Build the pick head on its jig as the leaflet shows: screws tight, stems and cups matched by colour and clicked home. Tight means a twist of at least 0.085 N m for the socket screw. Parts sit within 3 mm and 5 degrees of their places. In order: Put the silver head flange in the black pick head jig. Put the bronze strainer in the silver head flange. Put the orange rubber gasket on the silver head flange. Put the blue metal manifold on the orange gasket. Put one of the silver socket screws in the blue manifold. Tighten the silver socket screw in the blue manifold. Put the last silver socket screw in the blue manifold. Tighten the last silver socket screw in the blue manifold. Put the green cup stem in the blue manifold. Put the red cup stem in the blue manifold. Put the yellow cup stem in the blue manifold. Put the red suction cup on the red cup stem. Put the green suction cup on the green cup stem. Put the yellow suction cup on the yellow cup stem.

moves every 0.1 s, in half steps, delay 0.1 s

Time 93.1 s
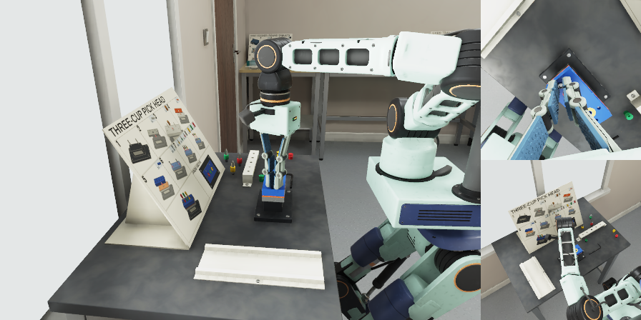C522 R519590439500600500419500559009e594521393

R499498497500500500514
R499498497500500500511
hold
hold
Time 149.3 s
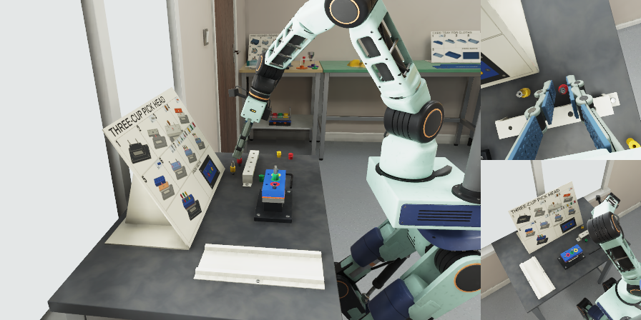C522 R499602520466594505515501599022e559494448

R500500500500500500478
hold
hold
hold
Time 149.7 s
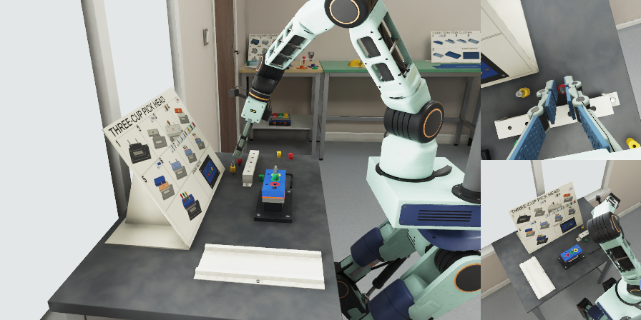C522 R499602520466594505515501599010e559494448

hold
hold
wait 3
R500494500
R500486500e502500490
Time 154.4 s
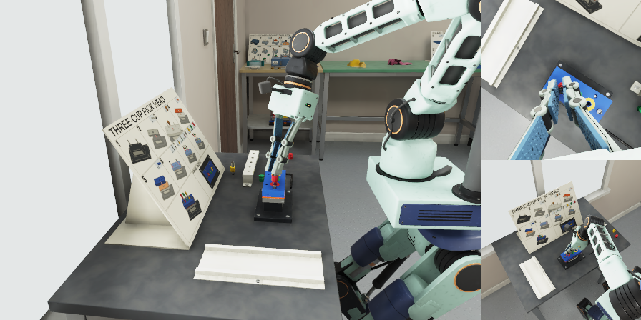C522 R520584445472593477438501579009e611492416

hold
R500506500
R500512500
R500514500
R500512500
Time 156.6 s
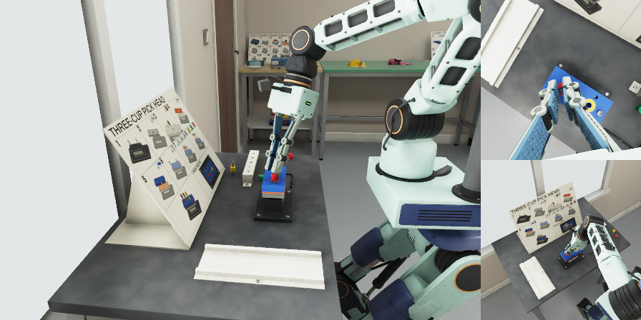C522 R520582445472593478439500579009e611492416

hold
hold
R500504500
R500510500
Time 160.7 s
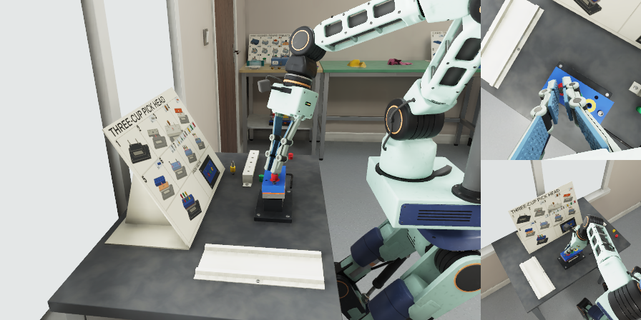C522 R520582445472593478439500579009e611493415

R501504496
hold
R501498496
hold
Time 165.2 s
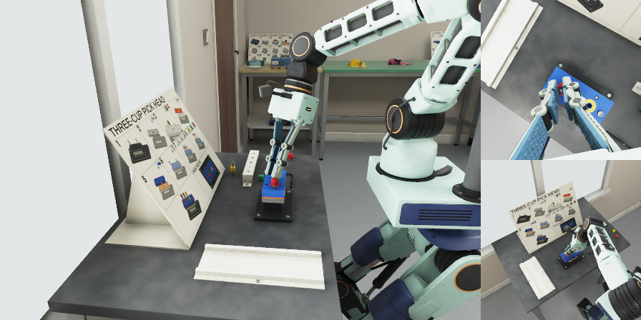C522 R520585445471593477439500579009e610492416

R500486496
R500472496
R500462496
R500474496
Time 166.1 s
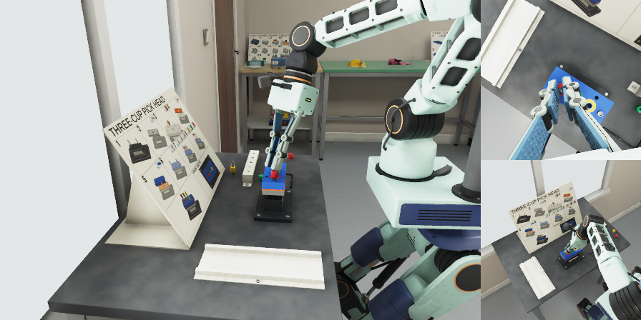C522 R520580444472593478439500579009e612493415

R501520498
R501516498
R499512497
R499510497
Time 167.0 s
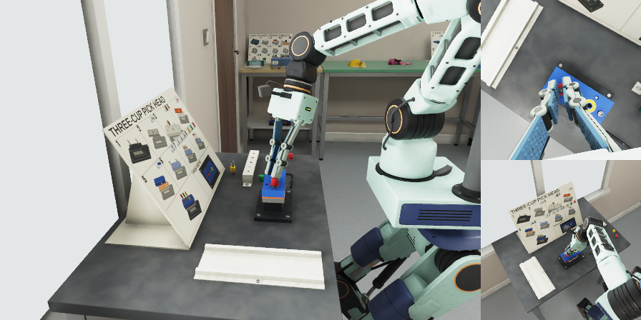C522 R520585445472593478439500579009e610492416

hold
hold
hold
hold
R500472500
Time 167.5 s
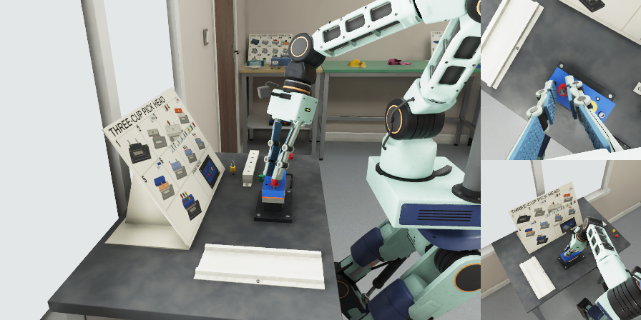C522 R520586444472593477439501579018e610492416

R497448507500502500504
R486460535501510498500
R469486567501522496500
R457510590501530496500e433486527
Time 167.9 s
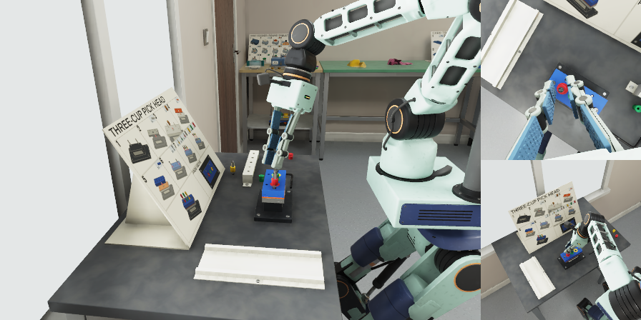C522 R519578447471593478441501581022e610492416

R455524596503532497500
R454532598503532499500
R454532598503532499500
R456530599502534501500
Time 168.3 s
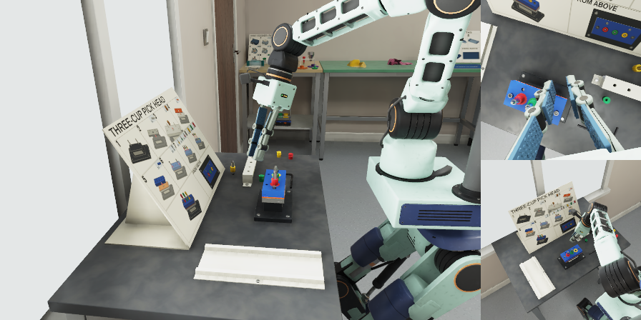C522 R509583467470594486461501592022e593490423

R453532600502534501500
R453532600501534503500
R455532596503532503500
R463526582503528503500
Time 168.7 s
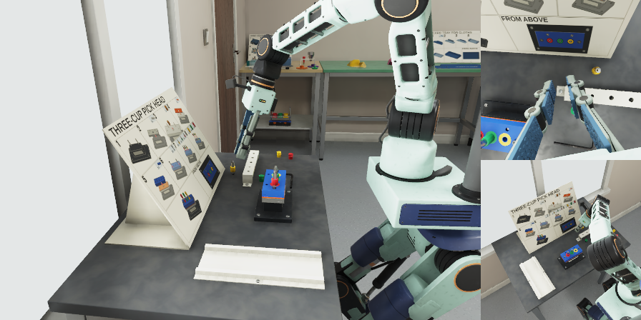C522 R499589489468594493485502599022e575491431

R469520565503524503500
R483512536
R496504511502504501500
hold
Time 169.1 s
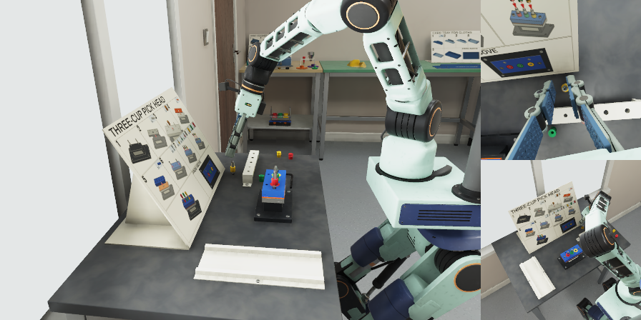C522 R493594503466594500501501600022e563496435

R500500500
R500504500
R502516501
R504530501e485510500
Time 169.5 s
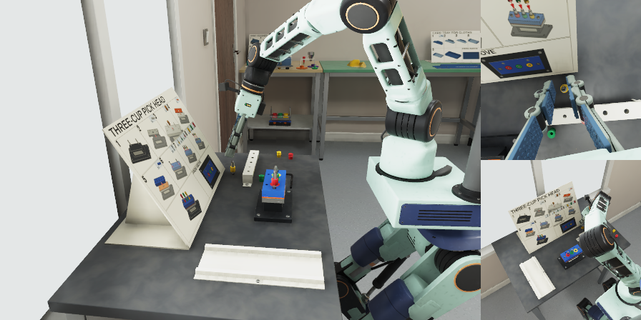C522 R493594503466594500501500600022e563496435

R502534501e483512500
R500532500e486510503
R500520500e492506503
R500510500e496504500
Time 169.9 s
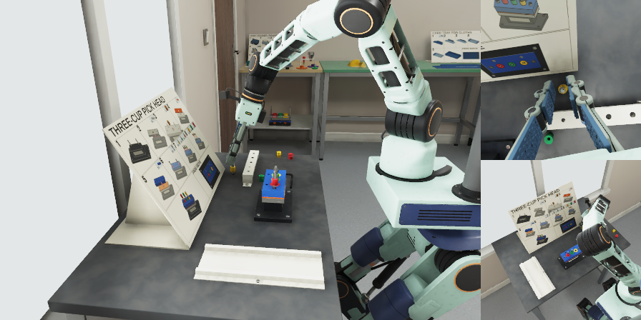C522 R493601503466594500501500600022e560498435

hold
hold
R500502500500500500478
hold
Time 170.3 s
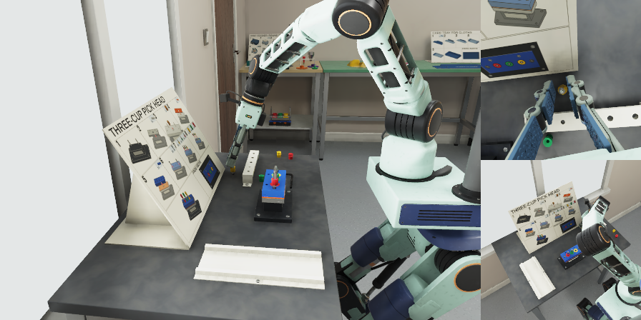C522 R493602503466594500501500600022e560498435

hold
hold
hold
hold
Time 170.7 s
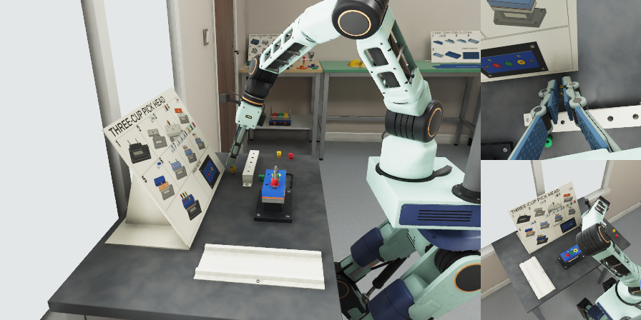C522 R493602503466594500501500600009e560498435

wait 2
R500498500
R500494500
R500486500
R500472500
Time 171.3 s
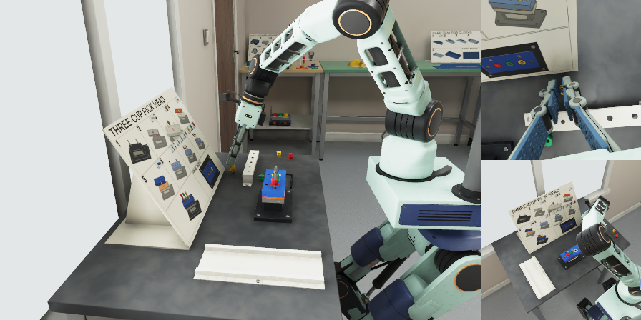C522 R493601503466594500501500600009e560498435

R500460500
R500460500
R500468500
R500482500
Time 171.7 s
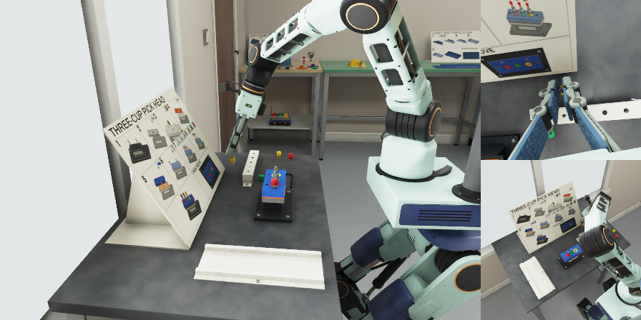C522 R493593503466594501501500600009e563496435

hold
hold
hold
R507478488501490498500
R518452473501478496500
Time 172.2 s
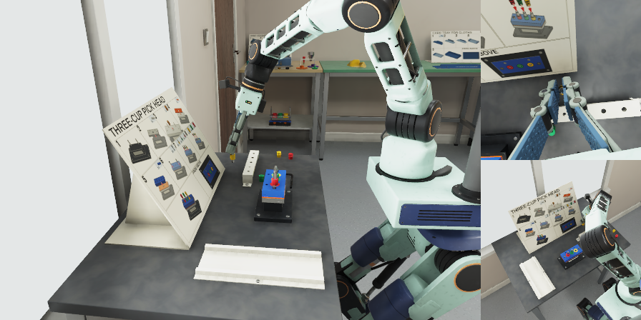C522 R493592503466594500501500600009e564495435

R531436454502462494500e552472493
R539434440503448493500
R548444424501436492500
R553462416499430491500
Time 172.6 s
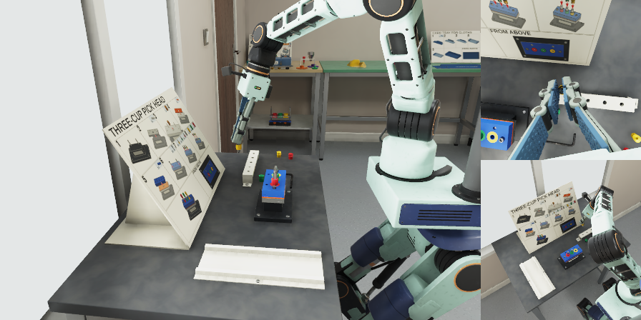C522 R499580494470595494475498597009e576489434

R558480409499424493500
R561496408495422496500
R561512408494422500500
R557522413492424503500
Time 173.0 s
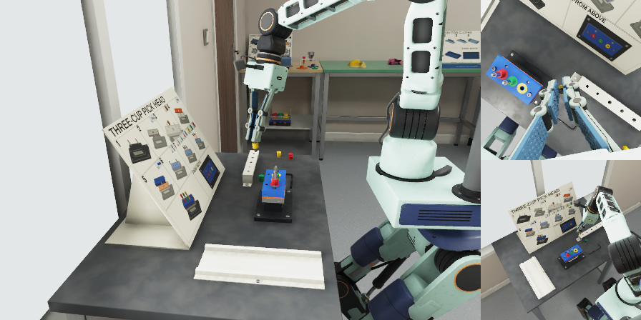C522 R511574475481596480428500570009e591483437

R550528423492434503500
R538526442492452503500
R522518468493474501500
hold
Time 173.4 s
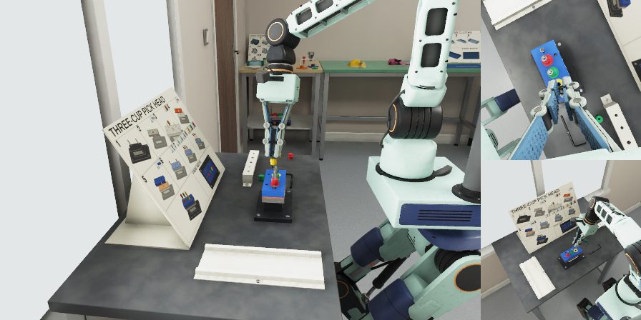C522 R521580459490594469404500529009e599479443

hold
hold
R500502500
R500506500
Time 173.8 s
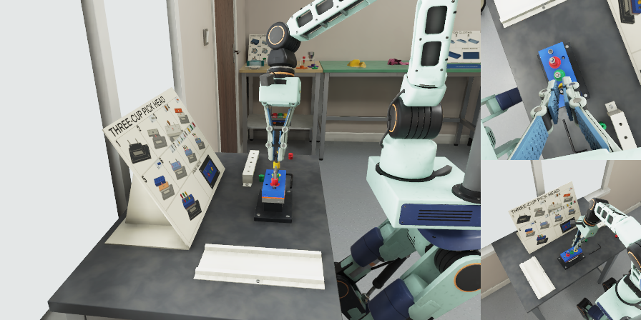C522 R522581458492594467403500526009e599478445

R498510499
R498510499
R500510500
R500508500
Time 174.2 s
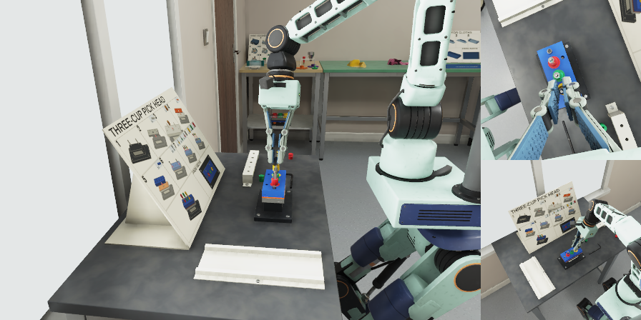C522 R522583458492594467403500526009e599478445

R500506500
hold
hold
hold
R500506500
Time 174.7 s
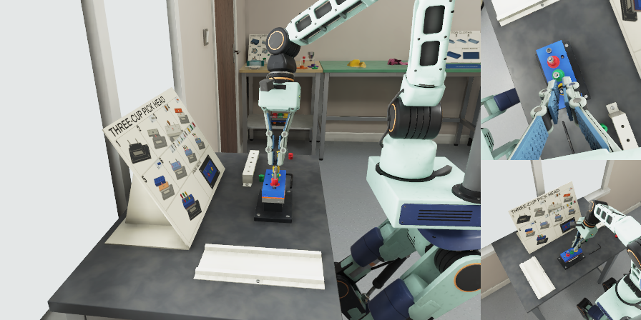C522 R522584458491594467403500526009e598478446

R500512500
R500512500
R500512500
hold
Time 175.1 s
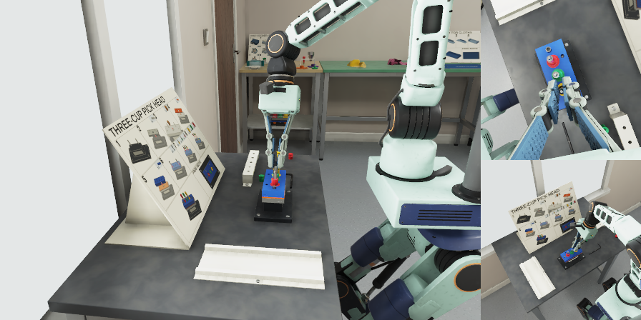C522 R522586458492594467403500526009e597478446

hold
R500502500
R500496500
hold
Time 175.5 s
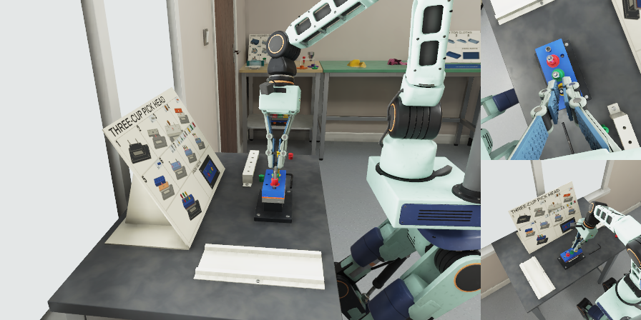C522 R522586458491594467403500526009e597478446

hold
R500496500500500500514
R500496500500500500509
hold
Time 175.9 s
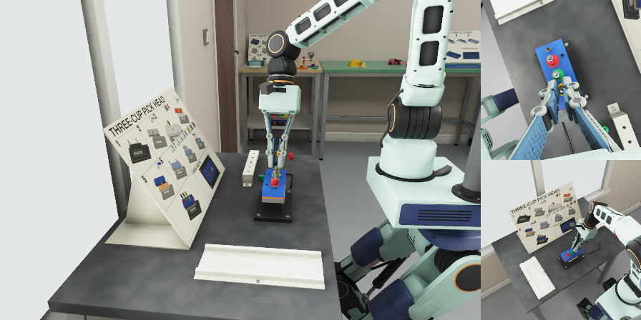C522 R522585458491594467403500526011e598478446

hold
hold
hold
R499472502
R501448509501504498500
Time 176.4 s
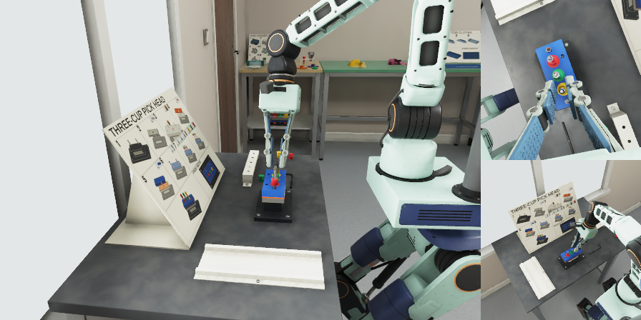C522 R522584458492594467403500526018e598478446

R511466541507528494505
R521500577510552491503
R528522597509566489500
R527534604508572490500e470516473
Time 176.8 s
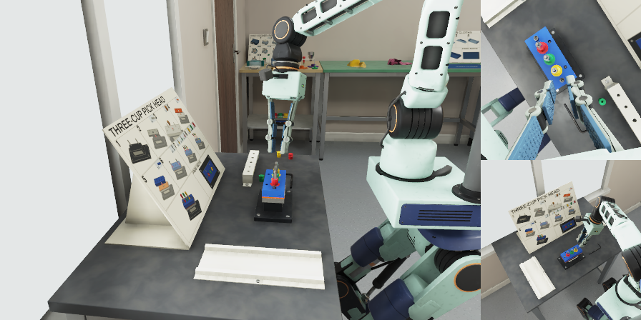C522 R525579469488596474413502550021e600481438

R526538607509574493500e464516481
R527536604509572495503e460514486
R528536606510572497500e455514493
R528538606509574499505e452512502
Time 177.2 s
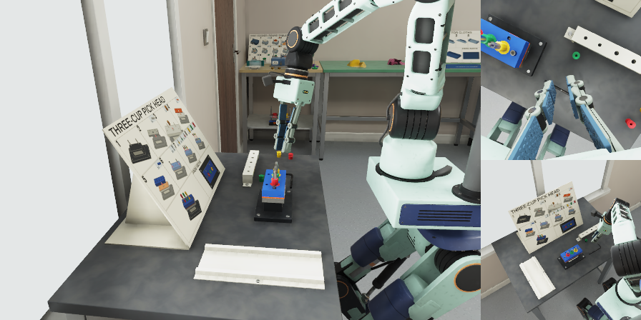C522 R531587492481597487452502588023e592483435

R527538604507574503500
R526538606506574507500
R526536607505572509500
R525534603503570510500
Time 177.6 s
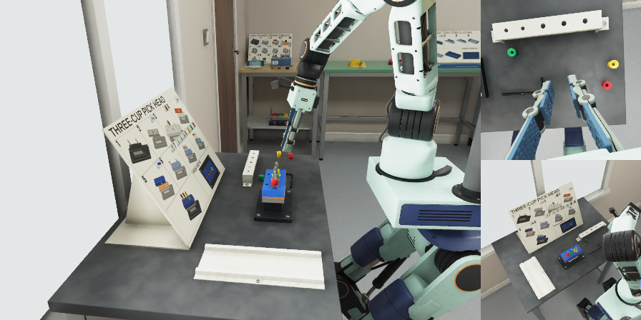C522 R537595514475597502505499600026e582485439

R522530589502560512500
R519524570502548512505e485494548
R512512539502528505500e494496526
R503504514e499500504
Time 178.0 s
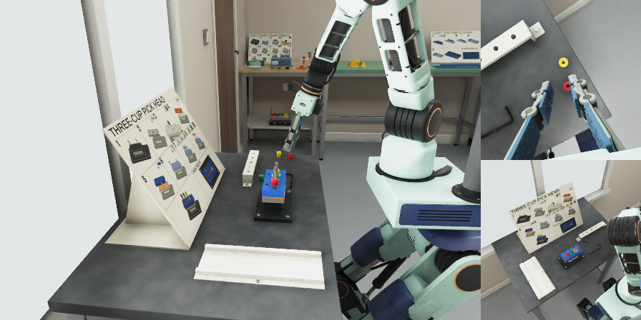C522 R542601532471595513544501590031e575484451

R497500501502502501497e500502496
Re500500496
R500500500
hold
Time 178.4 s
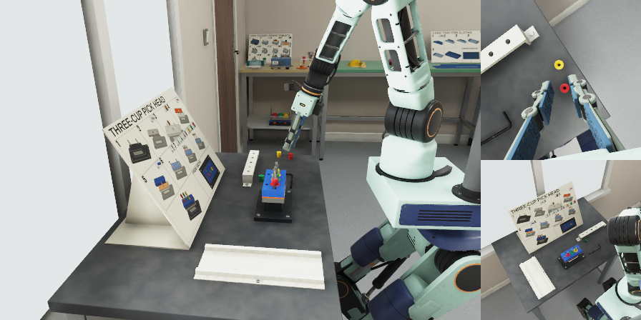C522 R542601532471594515546501589028e575484452

hold
hold
R501512503
R500526504
R500530504
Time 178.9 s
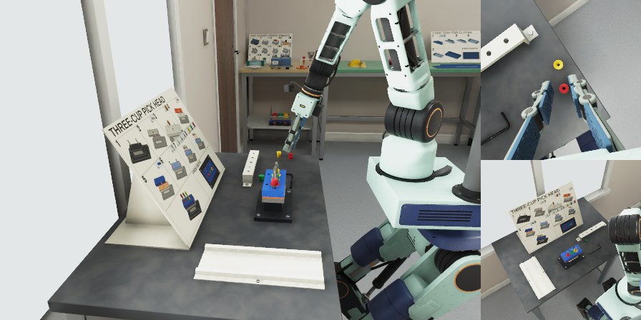C522 R542603533471595515546500589028e575483453

R502526501
R501516498
R500508500
hold
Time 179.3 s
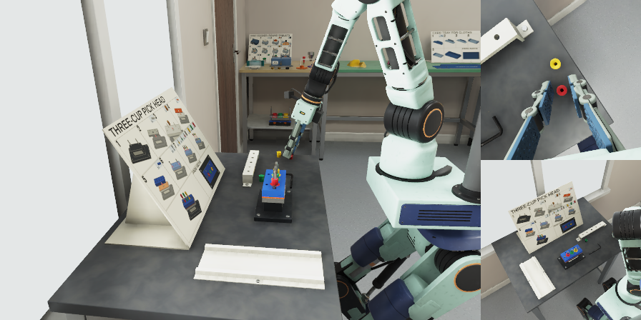C522 R542608533471595514546501589028e574483458

hold
hold
R500500500500500500472
hold
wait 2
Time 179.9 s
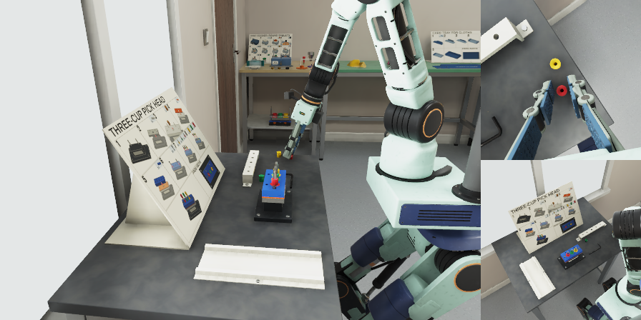C522 R542608533471595514546501589020e573483458

hold
hold
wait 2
R500498500
R500492500
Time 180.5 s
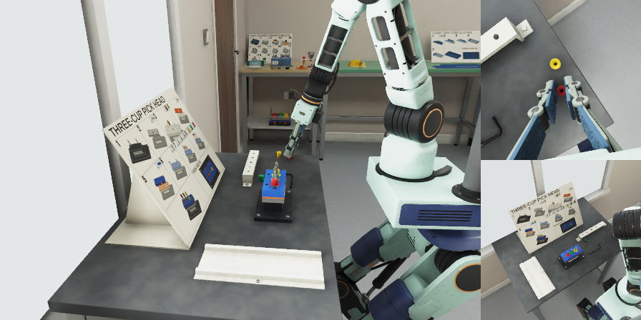C522 R542608533471595514546501589015e573483458

R500480500
R500464500
R501458498
R501464498
